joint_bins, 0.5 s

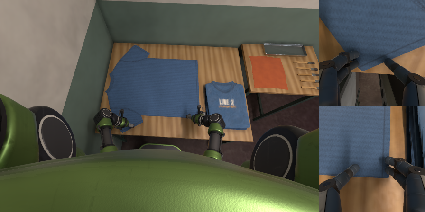R joints 18 -18 87 47 -71 34, 398 -220 24, 50 1 -87, 15 -98 8, 52, tips 0 -35 146, 12 34 147, -12 34 147. L joints 26 -21 93 35 -92 59, 277 246 23, 0 0 -100, 1 -100 0, 52, tips 0 35 146, 12 -34 146, -12 -34 146. Torso joints 808. Base. Camera 86 4 987, 35 3 -94, 7 -100 0

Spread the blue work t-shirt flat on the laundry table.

127 129 124 128 130 126 101 128 130 128 128 126 128 128 126 128 128 129 125 128 130 126 101 128 126 128 128 130 128 128 130 128 128 128 128 128
